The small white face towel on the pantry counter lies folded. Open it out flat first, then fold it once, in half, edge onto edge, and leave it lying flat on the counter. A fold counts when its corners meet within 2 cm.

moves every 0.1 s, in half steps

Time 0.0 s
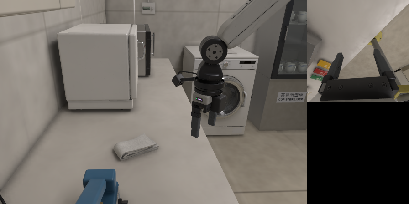C523 R533575380500600500566500575068

R500500500500500500479
R490504510500484500500
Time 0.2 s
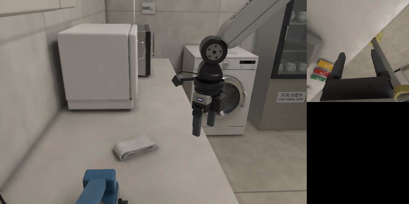C523 R533575380500600500565500576048

R475512525500456500500
R461518538500434500500
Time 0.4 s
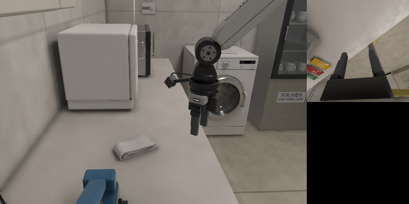C523 R529576383500600500549500587047

R452522547500420500500
R450524550500414500500
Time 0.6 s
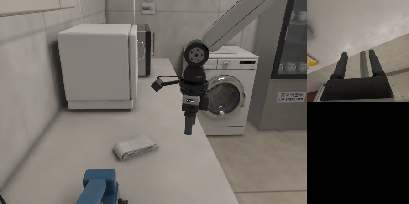C523 R524579388500600500521500598047

R449524552500412500500
R449522552500412500500
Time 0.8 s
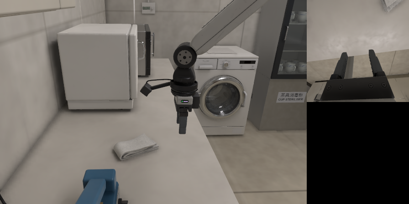C523 R519581394500600500490500599047

R450522550502410501500
R450524550502410501500
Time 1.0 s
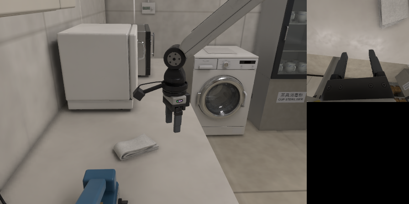C523 R514584399500600500459500591047

R447524551500410500500
R448524554500410500500
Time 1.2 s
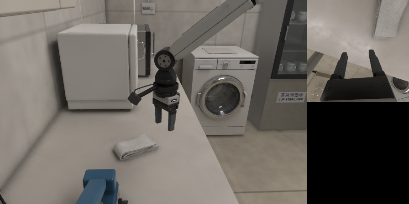C523 R508586404500600500432500573047

R446524553500408500500
R446526553500408500500
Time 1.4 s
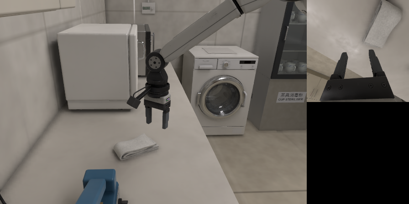C523 R504588409500600500416501554047

R455532546500418500500
R468544535501442503500
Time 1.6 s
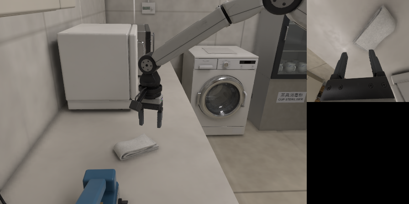C523 R498592415501600500402501521047

R481550519501466503500
R492550507500484500500
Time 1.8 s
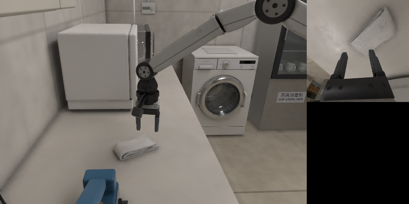C523 R496598416500600500401500511047

R497538501
R500520500
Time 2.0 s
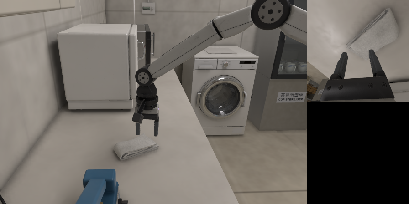C523 R496601416500600500400500510047

hold
hold
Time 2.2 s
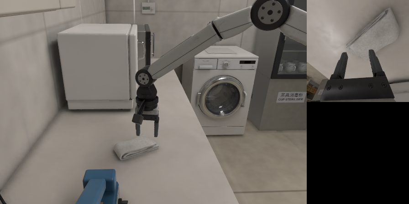C523 R496602416500600500401500510047

R503510499500500496500
R504522500499500488500
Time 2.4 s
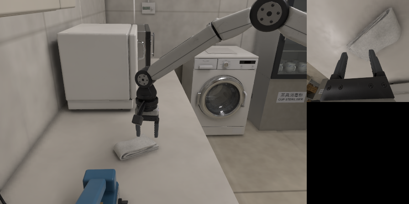C523 R497603416503600500401503510047

R507532499498500483500
R507536499498500478500
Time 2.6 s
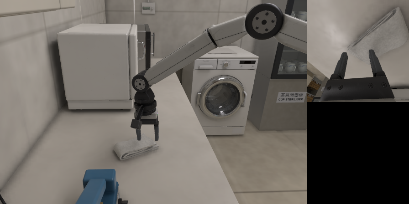C523 R497607416509600499401509510047

R505534498497500480500
R505528498499500486500
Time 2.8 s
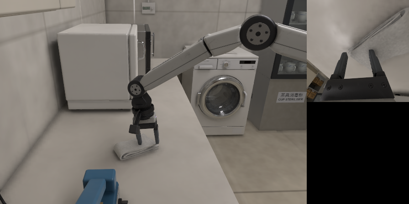C523 R498609416515599498402515510047

R503516499500500491500
hold
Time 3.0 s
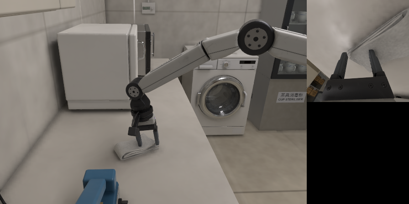C523 R498611416518598498402518510047

hold
hold
R503506499498500499493
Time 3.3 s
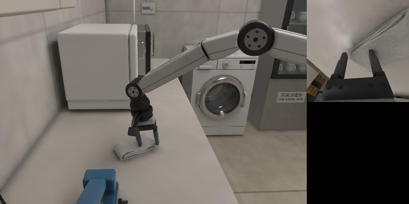C523 R498611416519598499402519510047

hold
R503504499500500500493
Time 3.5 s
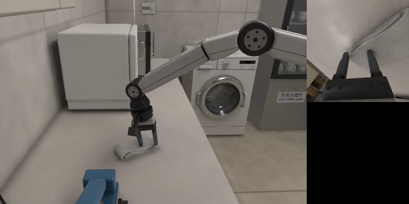C523 R498611416518598498402519510040

R503504499
R503504499501500498493
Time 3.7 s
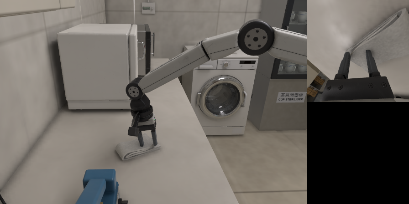C523 R498611416518598498402518510034

hold
R503504499499500497493
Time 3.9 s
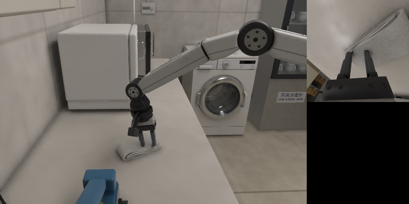C523 R498611416518598499402519510027

hold
R503502499500500500493
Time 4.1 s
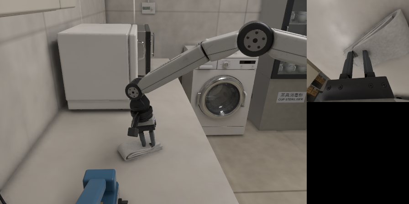C523 R498611416519598498402519510021

hold
R502502501500500500495
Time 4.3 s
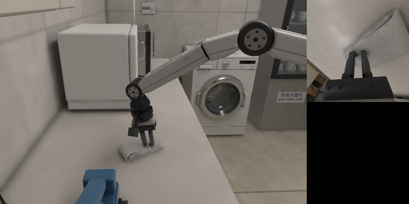C523 R498611416519598498402519510014

hold
R500502500500500500497
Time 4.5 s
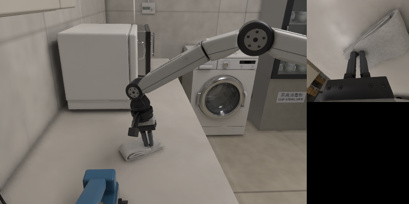C523 R498611416519598498402519510008

R500502500
R500502500500500500497
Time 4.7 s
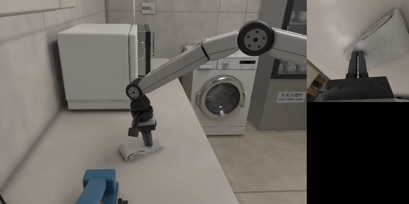C523 R498611416519598498402519510003

hold
hold
R500502500500500500504
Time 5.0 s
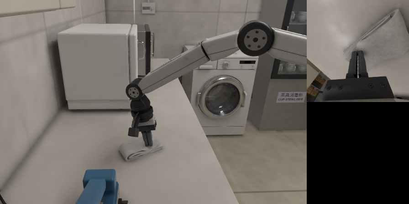C523 R498611416519598498402519510002

hold
hold
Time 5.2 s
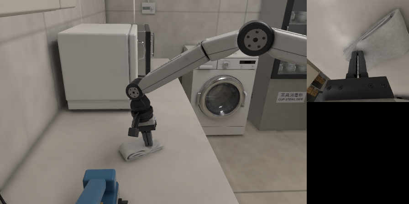C523 R498611416519598498402519510002

hold
hold
R494482499500500509507
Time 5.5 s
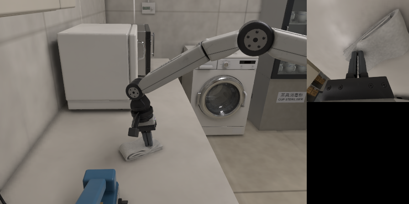C523 R498611416518598498402519510003

R488460501502500517500
R483434502504504522500
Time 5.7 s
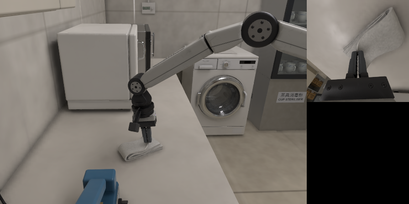C523 R497606416511599499401511511003

R483416502502508522500
R483402502502514517500
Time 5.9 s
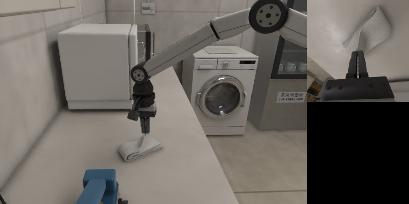C523 R495596416504600500401504514003

R486396501501518510500
R489394499500522504500
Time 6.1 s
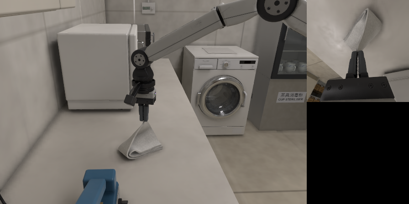C523 R493585417500600500402500521003

R494392499499526502500
R500394491500532500500
